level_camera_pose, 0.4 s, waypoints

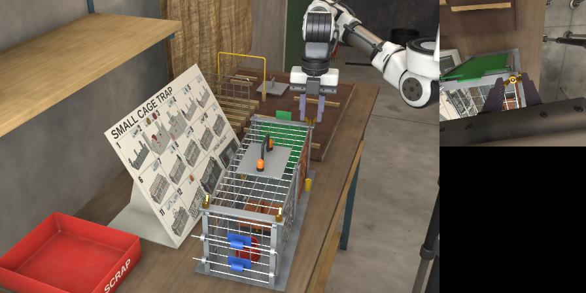R 217 548 1068, 0 100 0, 97 0 -23, 31. Base. Camera 732, -1 51 86, 100 2 0
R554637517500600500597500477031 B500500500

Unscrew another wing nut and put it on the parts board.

R554637517500600500581500559000 B500499500
